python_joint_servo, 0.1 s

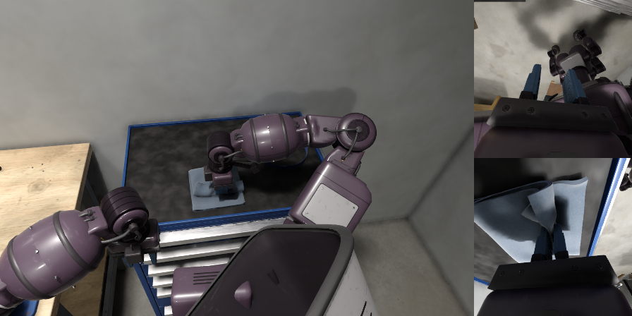R joints 79 131 -25 133 -56 79 -6, 537 -348 36, 0 1 -100, -73 68 1, 8. L joints 152 47 -61 117 -59 102 66, 509 -29 138, 0 0 -100, -70 -72 -1, 40. Torso joints 46. Camera 155 132 805, 39 -57 -72, -81 -58 3
right.servo_j([1.385, 2.287, -0.428, 2.329, -0.978, 1.378, -0.106])
right.gripper.move(0.008)
left.servo_j([2.648, 0.812, -1.063, 2.043, -1.035, 1.784, 1.155])
left.gripper.move(0.040)
torso.move(0.046)

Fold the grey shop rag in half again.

right.servo_j([1.386, 2.287, -0.425, 2.329, -0.976, 1.380, -0.104])
right.gripper.move(0.040)
